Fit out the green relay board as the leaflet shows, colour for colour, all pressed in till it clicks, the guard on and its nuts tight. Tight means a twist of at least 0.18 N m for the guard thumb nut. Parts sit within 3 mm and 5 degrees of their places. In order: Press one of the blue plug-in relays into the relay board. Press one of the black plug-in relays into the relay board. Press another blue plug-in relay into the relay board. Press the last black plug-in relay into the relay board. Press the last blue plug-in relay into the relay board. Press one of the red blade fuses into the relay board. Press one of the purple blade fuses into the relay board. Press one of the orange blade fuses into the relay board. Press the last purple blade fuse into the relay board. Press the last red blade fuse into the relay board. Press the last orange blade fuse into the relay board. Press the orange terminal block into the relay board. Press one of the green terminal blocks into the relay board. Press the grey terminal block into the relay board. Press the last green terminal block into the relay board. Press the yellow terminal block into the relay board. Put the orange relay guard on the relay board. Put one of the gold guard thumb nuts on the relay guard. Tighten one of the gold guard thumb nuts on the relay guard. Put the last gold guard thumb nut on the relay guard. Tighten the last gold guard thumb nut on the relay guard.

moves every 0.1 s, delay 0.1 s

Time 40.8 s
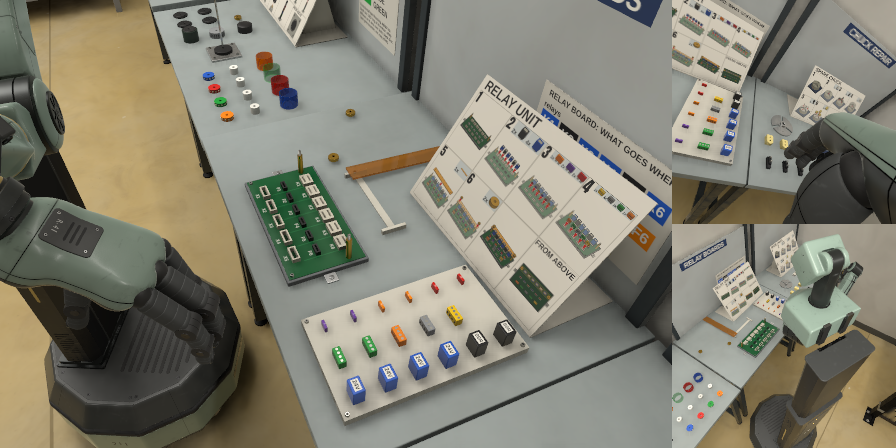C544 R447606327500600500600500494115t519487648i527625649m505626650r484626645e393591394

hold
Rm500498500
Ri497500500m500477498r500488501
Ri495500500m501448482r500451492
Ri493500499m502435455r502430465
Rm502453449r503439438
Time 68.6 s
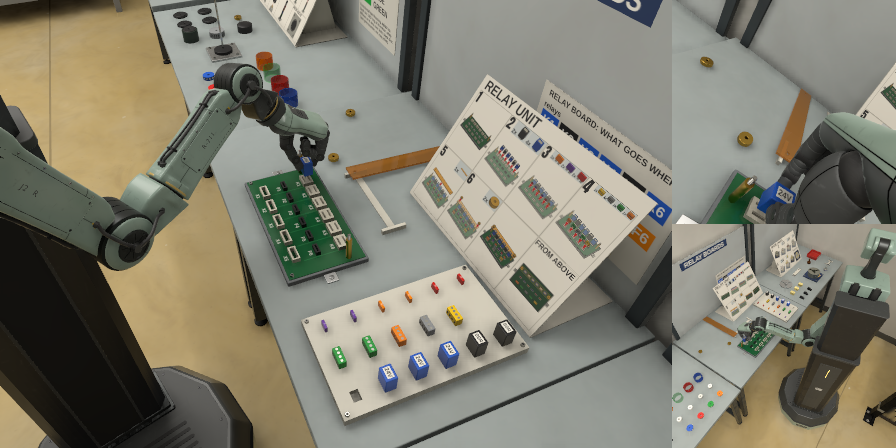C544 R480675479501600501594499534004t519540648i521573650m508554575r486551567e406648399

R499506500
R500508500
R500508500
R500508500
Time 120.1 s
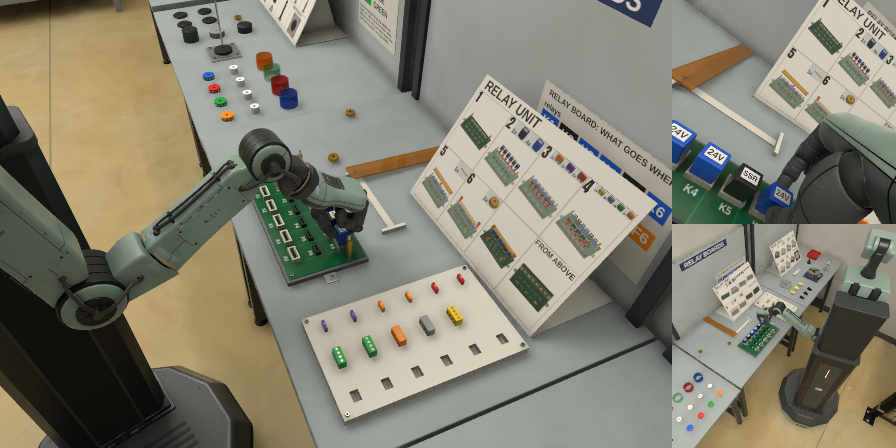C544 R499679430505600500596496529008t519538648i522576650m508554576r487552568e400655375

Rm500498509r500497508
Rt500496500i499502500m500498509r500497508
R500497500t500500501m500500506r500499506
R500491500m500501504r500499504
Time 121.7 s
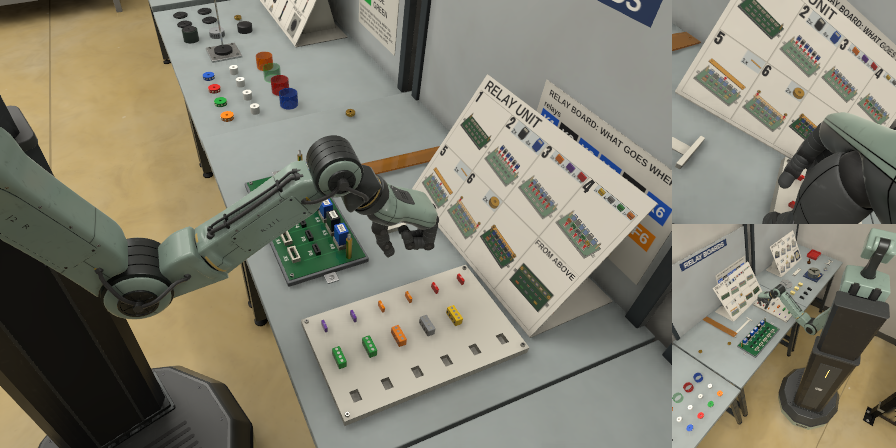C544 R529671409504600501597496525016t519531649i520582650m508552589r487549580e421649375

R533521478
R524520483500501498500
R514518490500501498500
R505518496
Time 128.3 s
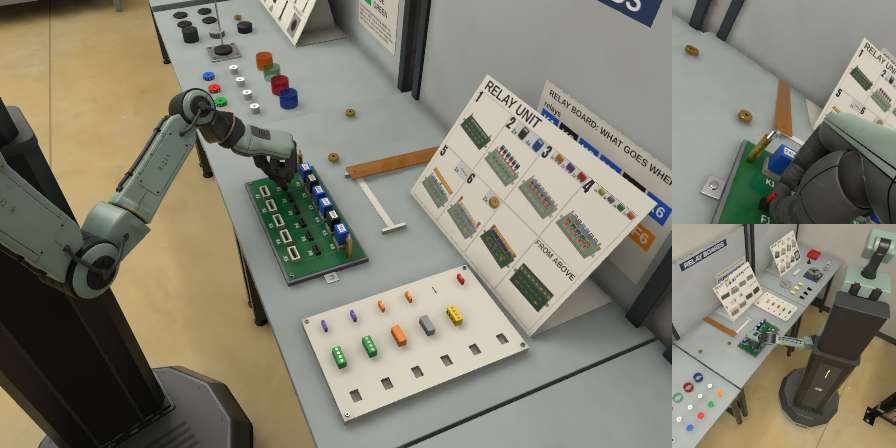C544 R467682473516599503597484517000t518548648i522566650m508554576r487552568e392654388

hold
R501503500499500502500
R501500500499500504500
R501500500
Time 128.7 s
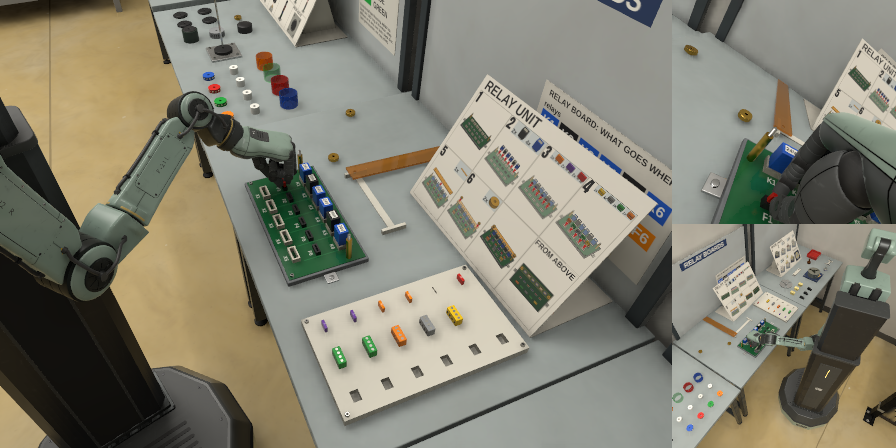C544 R467683473516599503597483517000t519548648i522566650m508554576r487552567e392654388

hold
hold
Rt503513496i502486495
Rt499500500i500499500
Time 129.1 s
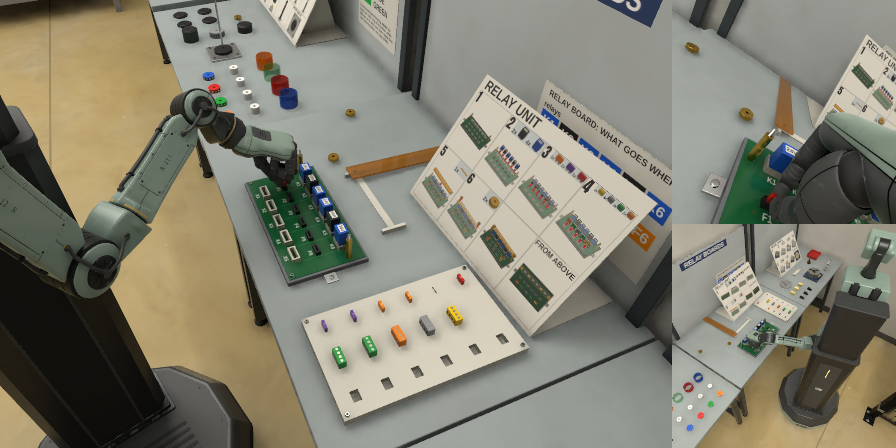C544 R467683473514599503597486517000t519548648i522566650m508554576r487552567e393654388

Rt500499500i500501500
hold
Rt501500499i500501499
Rt501499500
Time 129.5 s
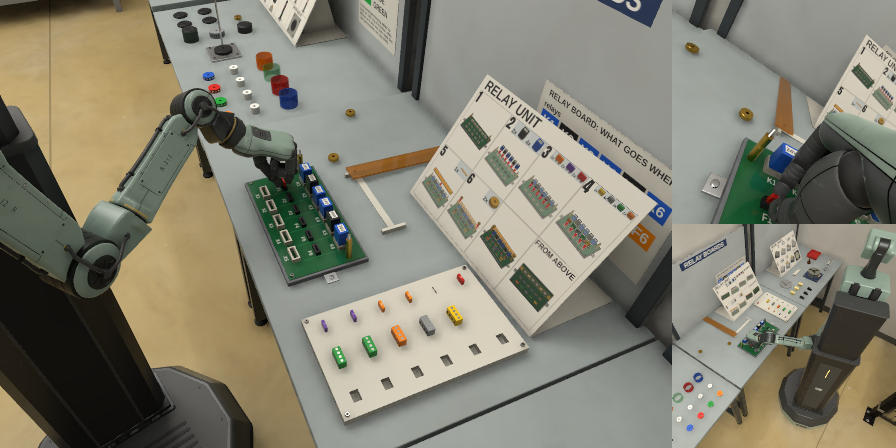C544 R467683473514599503598486517000t518546648i522567650m508554576r487552567e393654388

Rt500495500i499505500m500500501r500500501
Rt501493500i499506500m500500502r500498506
Rt501494500m500499509r500497508
Ri500502500m500499506r500497508
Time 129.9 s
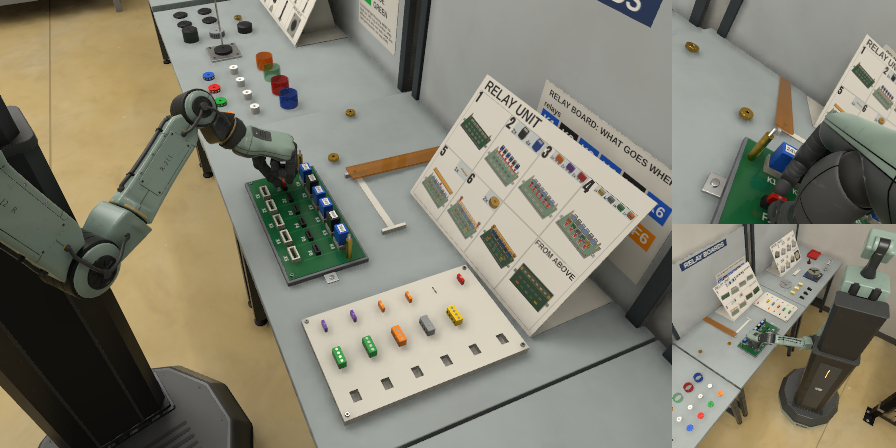C544 R467683473514599503598486517001t519542648i521571650m508554577r487551569e393654388

R500496500t500499501m500497506r500499506
R500492500m500498505r500500504
R501486495r500500503
R504481486499500501500
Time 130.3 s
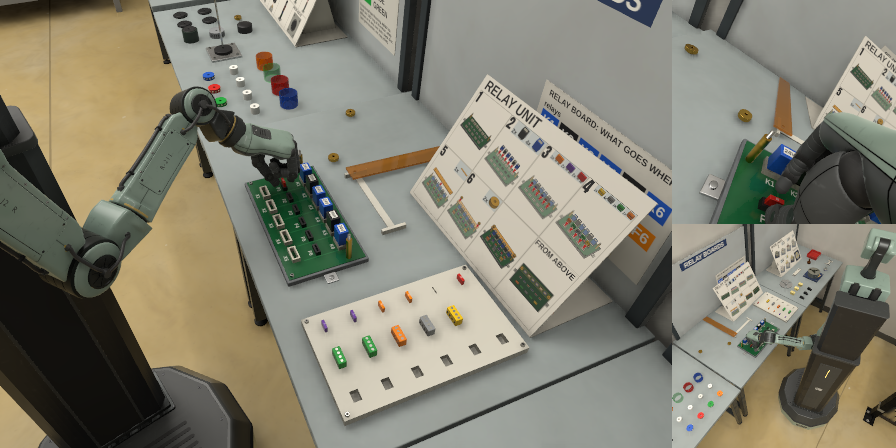C544 R467681473514599503598486517004t519539649i521574650m509551585r487548578e393654389

R507481475m499501502r500500501
R510484463500499501500
R512488455500499501500
R513491452m500501501
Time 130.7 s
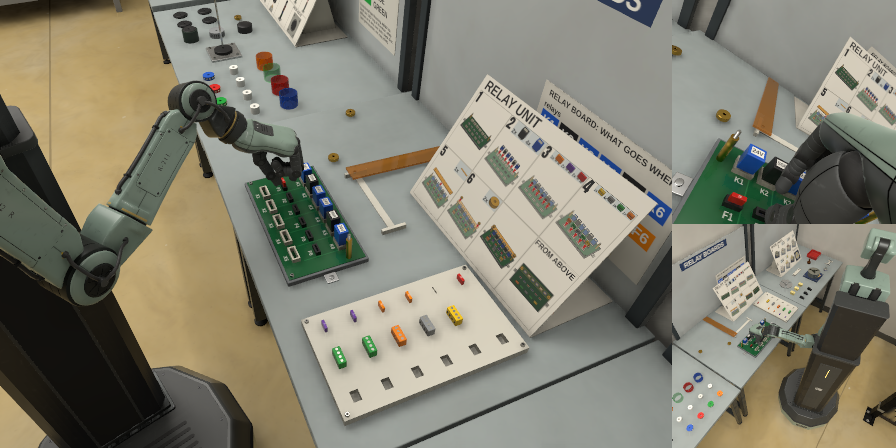C544 R470673463513599503598487518004t519539649i521574650m508551588r487548580e393655384

R513494452499499502500m500501501
R513497453
R514498453499500501500
R514498452499500501500
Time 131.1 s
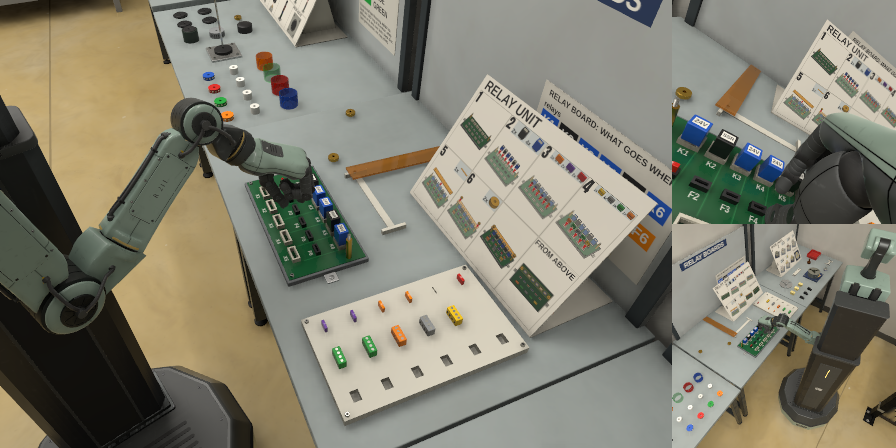C544 R475670441510599503598490519005t519539649i521574650m508552589r487548580e389657373

R513499451499499501500
R513501452
R513502452499500501500
R513503453
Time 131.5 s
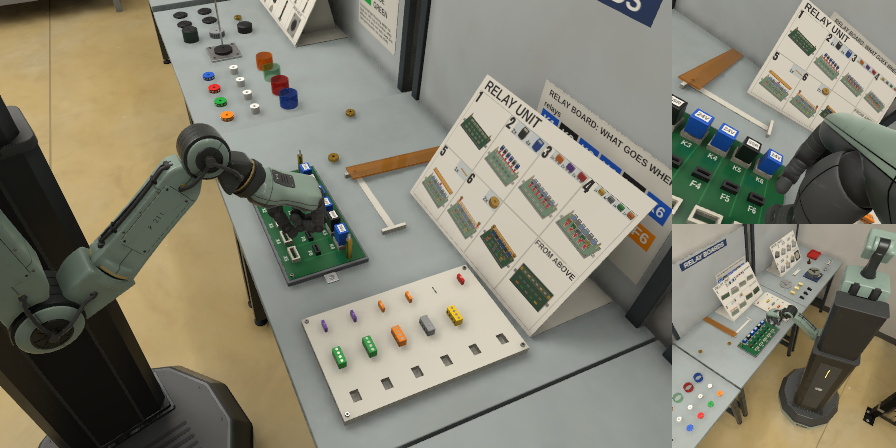C544 R480670422509600503597491521005t519539649i521573650m508552589r487548580e385658366

R513504453499500501500
R513505452499499501500
R513507453499499501500
R513510454
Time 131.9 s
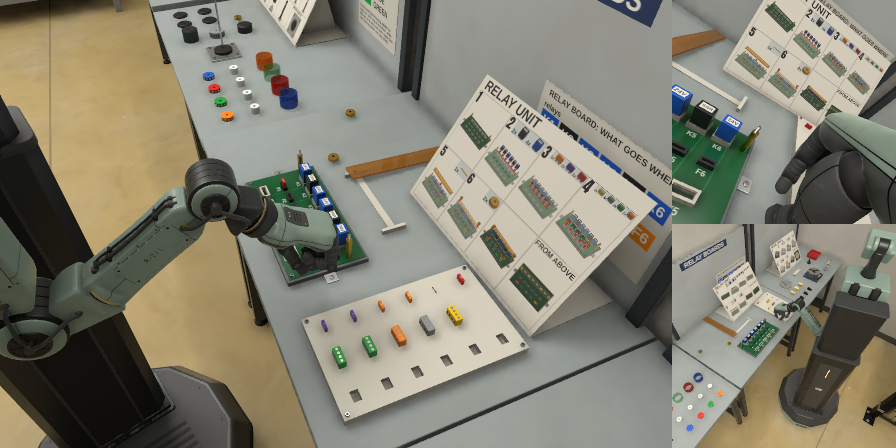C544 R486672398506600502597493522005t519539649i521573650m508552589r487548580e382658364

R511515460499500501500
R508520471
R505520483
R501519493
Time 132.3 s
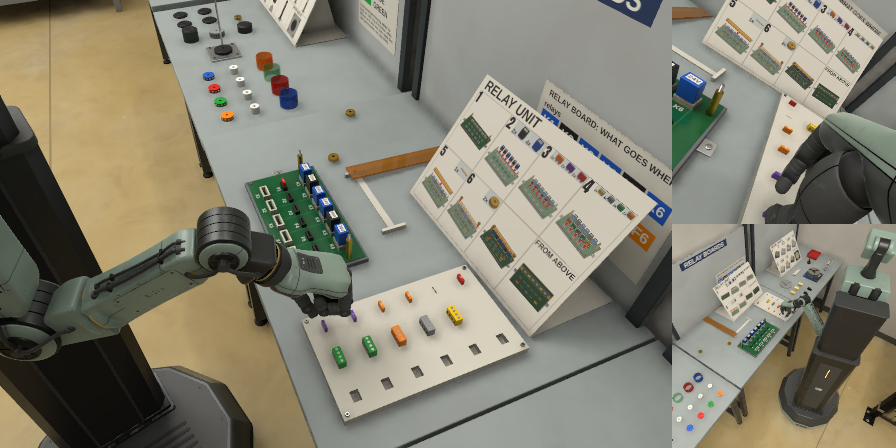C544 R491678381505600502597495523005t519539649i521573650m508552589r487548580e382658363

R500514499
hold
R500501500
hold
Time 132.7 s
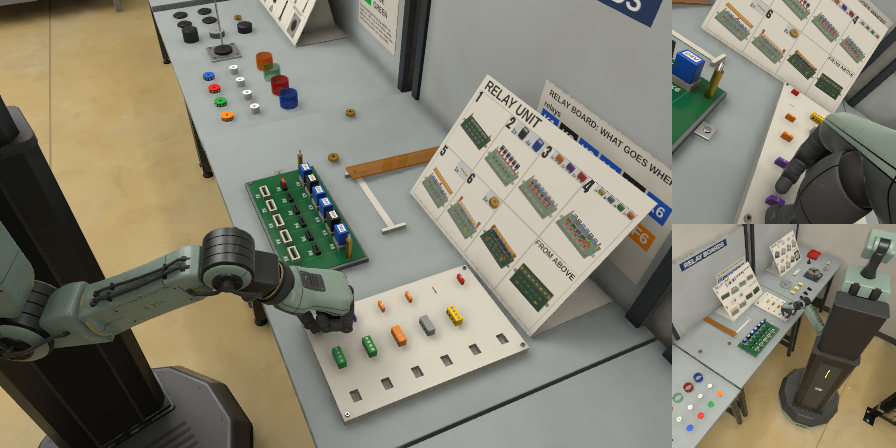C544 R491684379505600502597495523005t519539649i521573650m508552589r487548580e380658363

hold
Rt500504500i500498501
Rt500506500i500496501
Ri500495500
Rt500506500i501493500
Rt500505500i501493500
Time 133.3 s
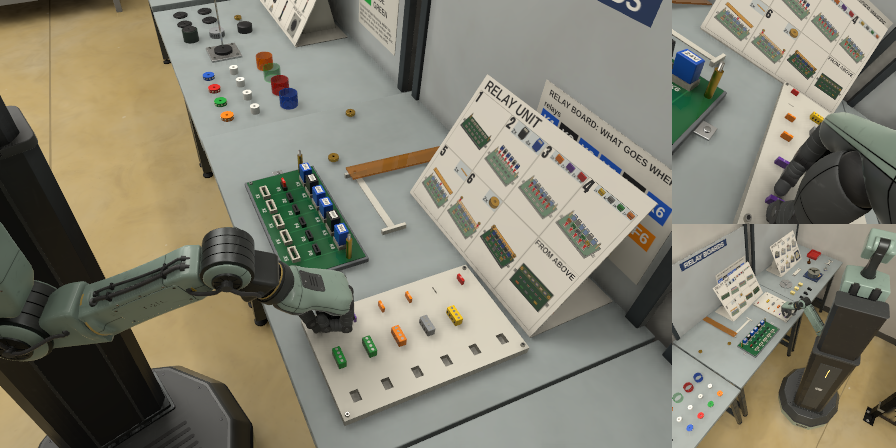C544 R491684379505600501597495522000t519543649i521570651m508552589r487548580e380658363

Rt500505500i501493500
R500498500t500503499i500495498
R500493500t501507497i501492497m500500498r500500498
R499487506t502513495i502490496m500500496r500500496
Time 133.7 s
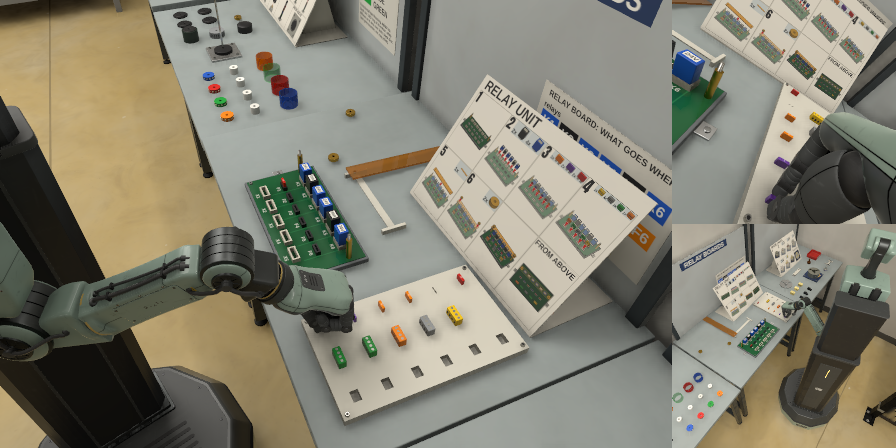C544 R491684379505600501597495522000t519545650i522566651m508552589r487548580e380658363

R496483515t502516494i502492496
R493483527t502515495i501493497m500500496r500500496
R490486539500500499500i501492496m500500496r500500497
R488489547i502489495r500500497
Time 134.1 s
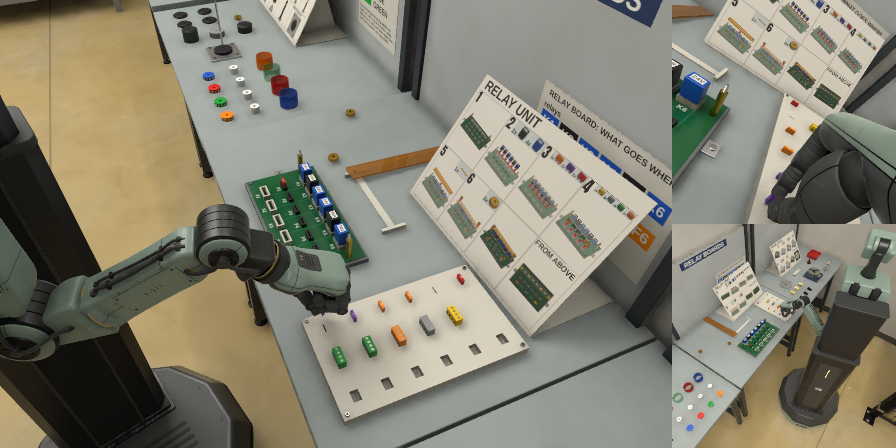C544 R490677386505600501597495522000t519546648i522565651m508552585r487548576e381658363

R487492550i502488496m500500496r500501497
R487493551501500499500
R487495551m500500496r500501497
R487497550
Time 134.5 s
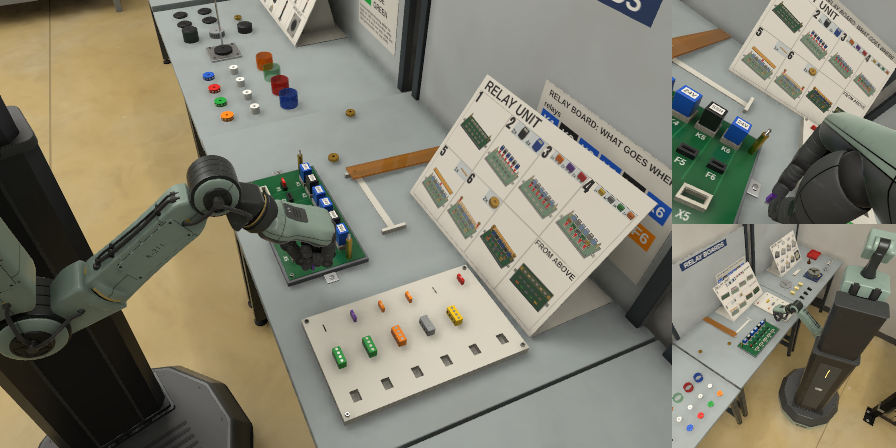C544 R484673407507600501597493522000t519547648i522566651m508552580r487549572e383658364

R488497550501500499500m501501497r500501497
R487498551
R487499551
R487500551501499499500m500501499r500502499
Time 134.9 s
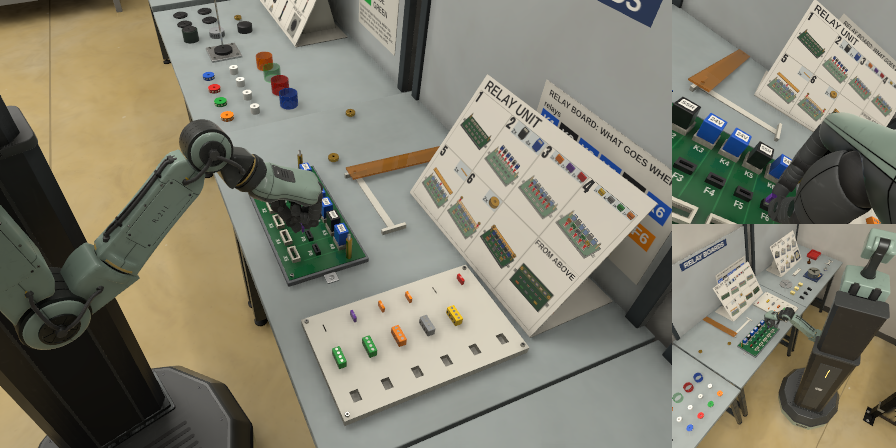C544 R479672430508600501597491521000t519547648i522565651m509553577r487550568e388658369

R487502551
R487505548
R488507545501500500500
R491510536501500499500
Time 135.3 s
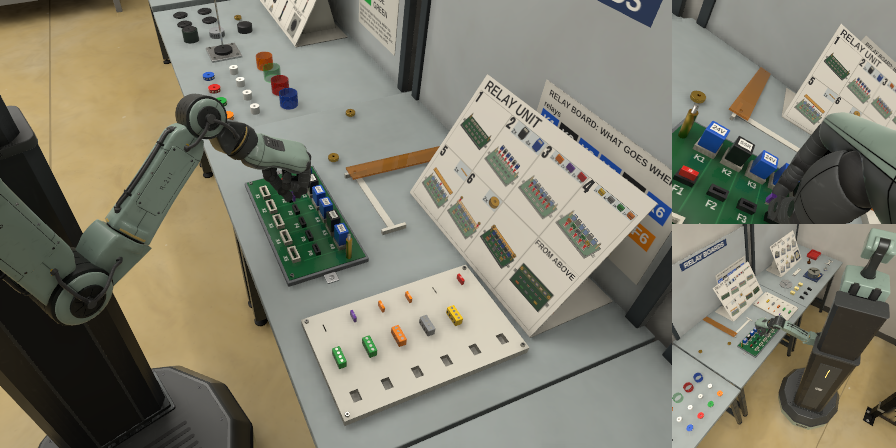C544 R474672450510600501597490522000t519547648i522565651m509554576r487552567e392656379

R495513521
R498511509
R499505502
hold
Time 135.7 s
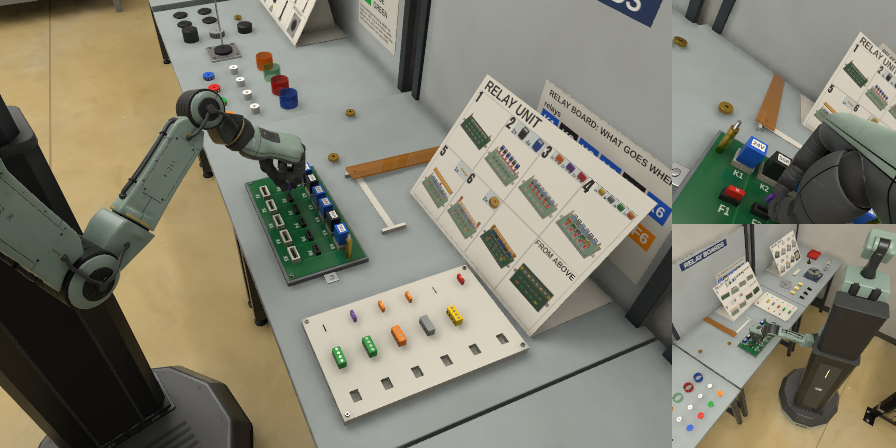C544 R471678464511599502597489522000t519547648i522565651m509554576r487552567e393655384

hold
hold
R500502499501499500500
R500504499501498500500
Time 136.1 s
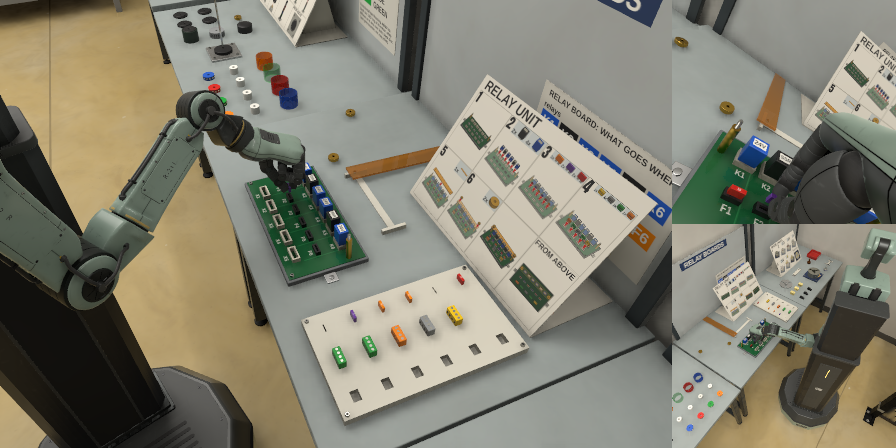C544 R471678464510599502597489522000t519547648i522565651m509554576r487552567e393655384

R500505499500498501500
R500507500
R500508500
R500507500
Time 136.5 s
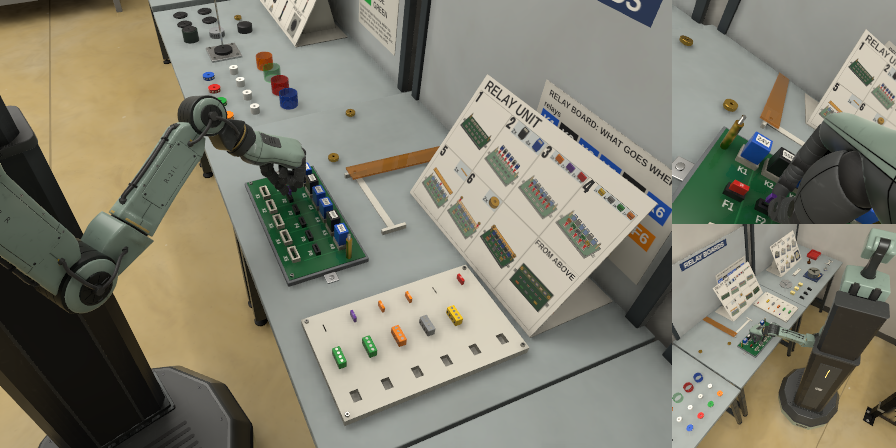C544 R471680464510600503597490524000t519547648i522565651m509554576r487552567e393655383

hold
hold
R500504500t503514495i502485494r500499500
Rt504522492i504477490m500500501r500499501
